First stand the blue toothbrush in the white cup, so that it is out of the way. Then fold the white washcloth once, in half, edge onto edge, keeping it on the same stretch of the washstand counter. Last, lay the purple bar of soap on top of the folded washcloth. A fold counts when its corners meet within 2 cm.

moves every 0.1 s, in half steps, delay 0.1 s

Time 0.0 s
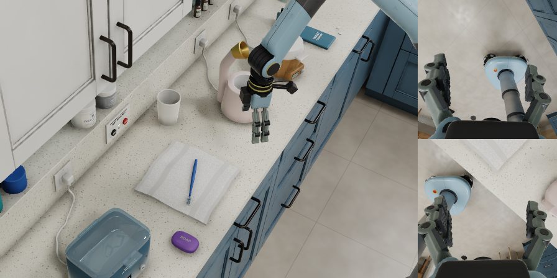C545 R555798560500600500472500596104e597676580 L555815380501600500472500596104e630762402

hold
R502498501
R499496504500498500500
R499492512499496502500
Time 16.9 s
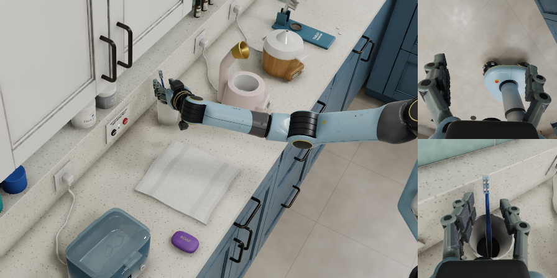C545 R491821625459534585589494546040e593803565 L555862380501600500472500596104e630811402

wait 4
R502498501
hold
hold
hold
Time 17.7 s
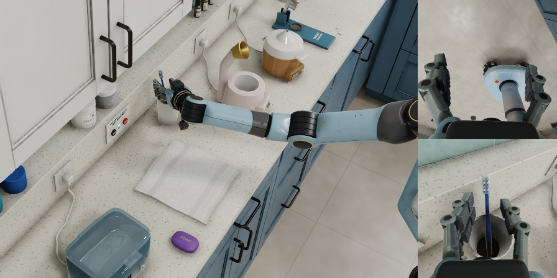C545 R491821625459534585589494546040e593802565 L555862380501600500472500596104e630811402

R517476465
R532456429497500498500
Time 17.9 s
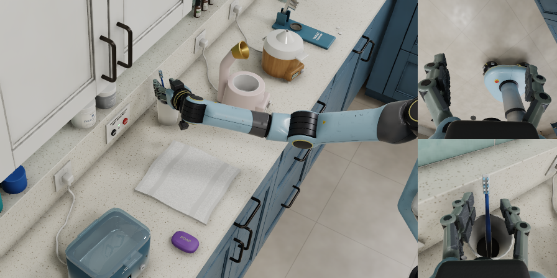C545 R492820623459534585589494546040e595804565 L554862380501600500472500596104e630811402

R532466406487494490500
R523490404481490483503
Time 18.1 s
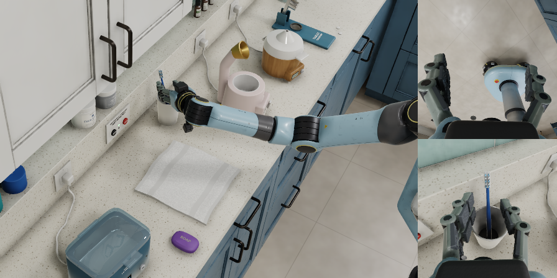C545 R495815613458538582588494548040e598809565 L555862380501600500472500596104e630811402

R515512408477488477500
R511522413475488476500
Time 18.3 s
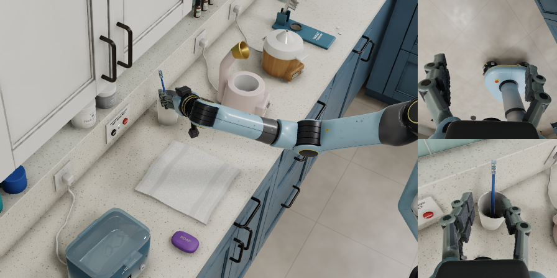C545 R497816604458548577585491552043e598810563 L555862380501600500472500596104e630811402

R510524415474486475500
R510522415474486475500
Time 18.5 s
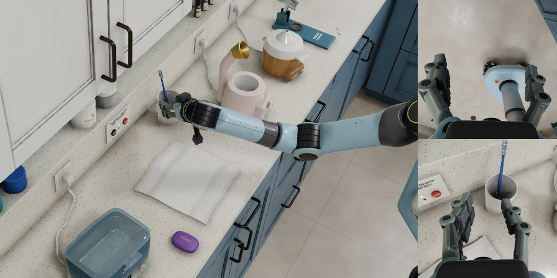C545 R498819595459558570581489557043e597810560 L555862380501600500472500596104e630811402

R509522413474486475500
R509522413472486474503
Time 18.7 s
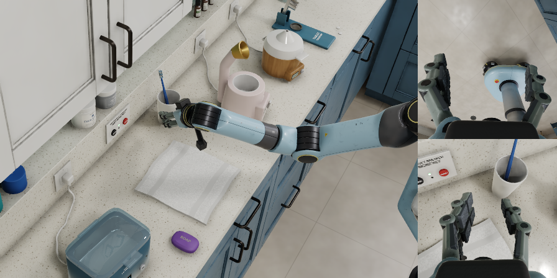C545 R499821586461568562577488562043e596810557 L555862380501600500472500596104e630811402

R510522415472486474500
R510522415473486476503
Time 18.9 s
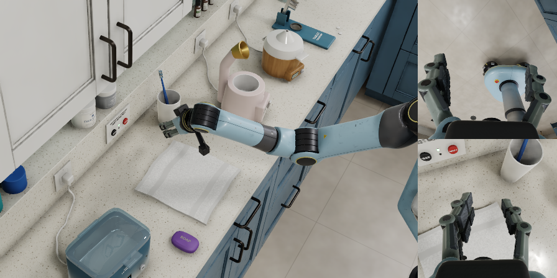C545 R499824577464577553573487567046e594809554 L555862380501600500472500596104e630811402

R511524413473486476500
R511522413472486474500
